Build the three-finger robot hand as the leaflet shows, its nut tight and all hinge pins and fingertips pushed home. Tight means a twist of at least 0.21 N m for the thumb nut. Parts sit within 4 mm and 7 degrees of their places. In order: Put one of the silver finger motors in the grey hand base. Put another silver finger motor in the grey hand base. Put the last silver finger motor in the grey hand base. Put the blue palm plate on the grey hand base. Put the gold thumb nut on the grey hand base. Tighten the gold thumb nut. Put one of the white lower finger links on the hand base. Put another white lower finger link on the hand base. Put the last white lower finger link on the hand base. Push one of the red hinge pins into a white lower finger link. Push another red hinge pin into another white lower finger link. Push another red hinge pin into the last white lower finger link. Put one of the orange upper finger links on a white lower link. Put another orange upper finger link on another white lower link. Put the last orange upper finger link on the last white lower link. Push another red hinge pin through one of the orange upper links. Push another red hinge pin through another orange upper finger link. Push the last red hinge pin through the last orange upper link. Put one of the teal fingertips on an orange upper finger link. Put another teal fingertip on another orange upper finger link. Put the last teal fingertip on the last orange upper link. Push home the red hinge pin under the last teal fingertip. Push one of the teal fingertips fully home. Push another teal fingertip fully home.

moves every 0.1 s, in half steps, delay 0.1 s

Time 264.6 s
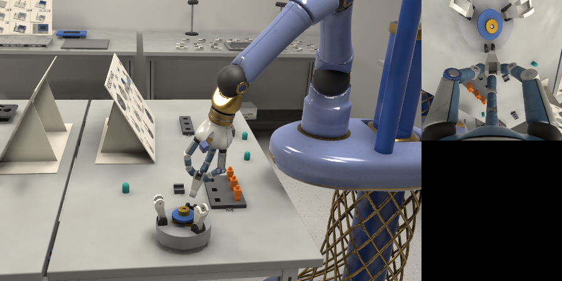C523 R498640525475597507434478572020t500479646i518512646m491505642e572531548

hold
R499502503
hold
hold
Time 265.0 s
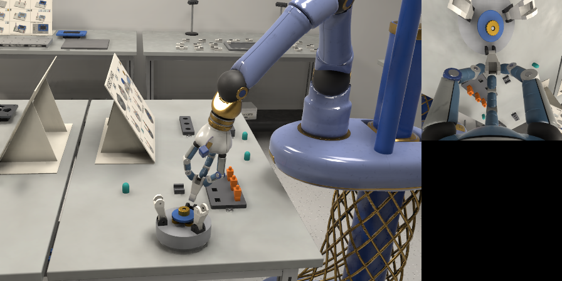C523 R498641525475596507434477572020t500479646i518512646m491505642e572532548

hold
R499502498502498503500
R500506496504498507500
R500508496
R500508500502500503500
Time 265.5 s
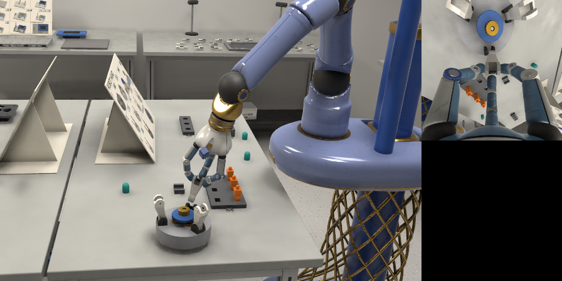C523 R498642524472596508434474571020t500479646i518512646m491505642e573533546

R499508503
R500506500
R502502499
R502500499
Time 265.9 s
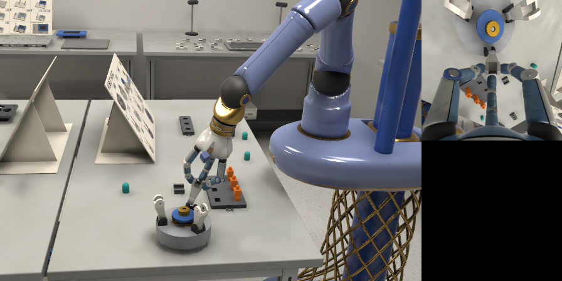C523 R498644524471595509434473571020t500479646i518512646m491505642e573534545

R503500501501500497500
R502500499499500494500i493488495
R497500502497500490500
R493500504496500486500
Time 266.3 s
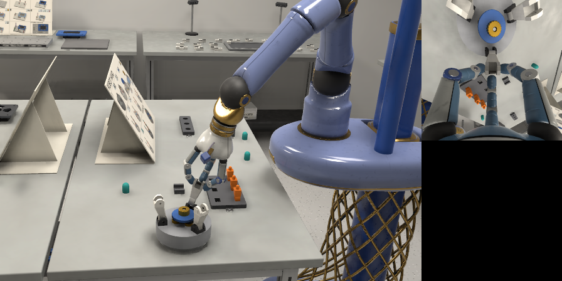C523 R498644524474596509434475571020t500479646i518512646m491505642e571533546

R489500504494500483500
R486502504492500479500
R486504504493500481500
R489506504494500483500
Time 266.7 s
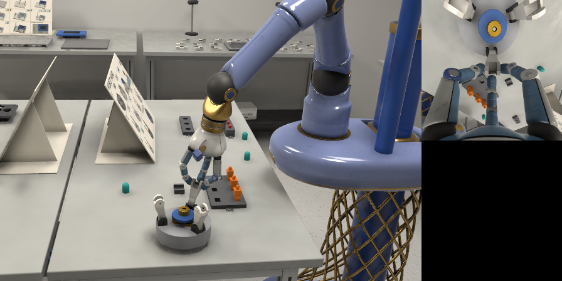C523 R496644525486599505431487572020t500479646i518512646m491505642e563534549

hold
R497502502
hold
hold
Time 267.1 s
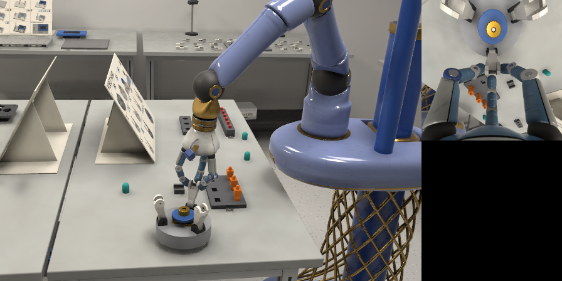C523 R495645526492600503431492572020t500479646i518512646m491505642e560535550

R496502500502498492500
R493504500505498485500
R491508501503500486500i494488496
R495508503499500491500
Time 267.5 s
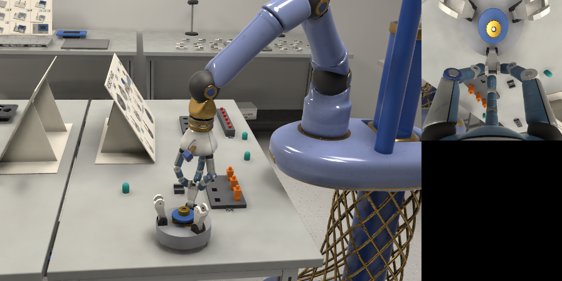C523 R494646525498600505430495571020t500479646i518512646m491505642e556538549

R498506504501500495500
R499504503503500498500
R500502500504500500500
R500500500504500500500
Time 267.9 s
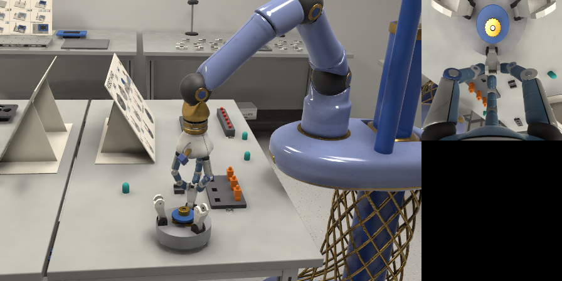C523 R493647526501600506430496571020t500479646i519512647m491505642e555539548

R500502500
R500502500502500499500
R501502502
hold
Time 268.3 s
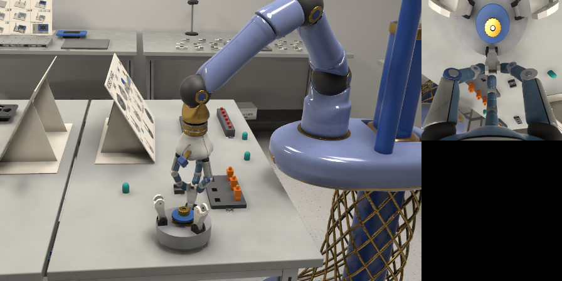C523 R493647526502600508430495571020t500479646i519511647m491505642e555540548

hold
hold
R500500500t500504499i496494498
R500502500t500499500i499500500
Ri501500500m499501500
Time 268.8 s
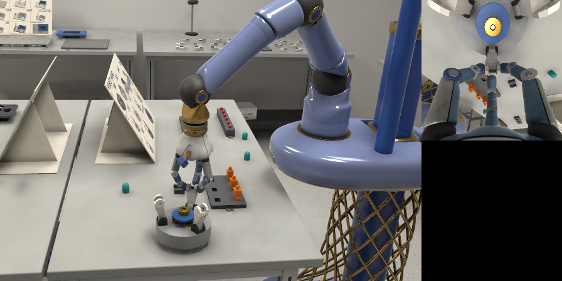C523 R493648526502600508430495571021t500478647i519512647m491505642e554540548

Rt500499500i502501500m498501500
Rt500498500i503501500m497502501
Rt500497500i503501500
Rt500491500i508503500m488507503
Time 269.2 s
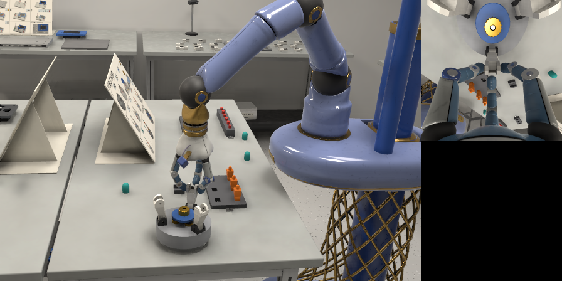C523 R493648526502600508430495571025t500476647i521513647m489507642e554540548

Rt500493500i506503500m487507503
Ri504502500m488507503
R500498500t500499500m492504502
R500486500
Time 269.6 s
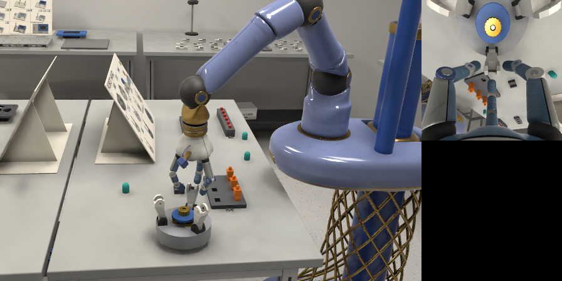C523 R493648526502600508430495571044t500468647i527516647m477514646e554540548

R502470499e514490501
R500458500m498501500
R500456500m499501500
R498464501
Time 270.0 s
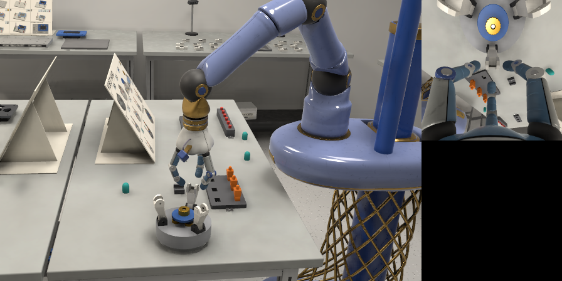C523 R493642526501600508430495571047t500468647i527516647m473515646e557537549

R500474500
R500484500
R500492500
hold
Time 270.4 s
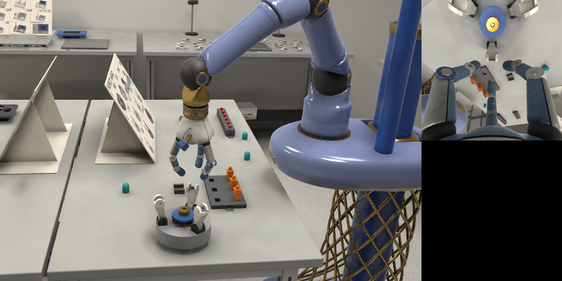C523 R493637526502600508430495571047t500468647i527516647m473516646e558536550

R500498500
hold
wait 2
B502500500
B510500500
